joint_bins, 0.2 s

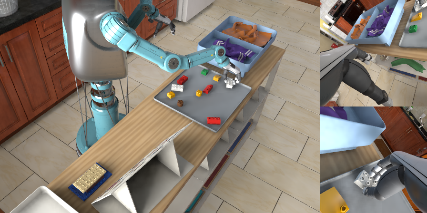R joints 54 11 -22 49 -2 -64 44, 676 -294 811, 0 0 -100, 87 -50 0, 27, tips 15 24 124, 21 66 126, 4 66 126. L joints 22 -6 -35 131 -19 -115 24, 405 65 950, 0 0 -100, -100 0 0, 96, tips 15 12 123, 21 -106 124, 4 -106 125. Torso joints 310. Base. Camera -166 -1395 1915, 26 66 -71, 94 -33 3

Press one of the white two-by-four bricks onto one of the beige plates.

123 133 131 153 131 110 123 32 128 128 128 128 128 128 128 128 128 128 128 128 128 128 128 128 255 128 128 128 128 128 128 128 128 128 128 128 128 128
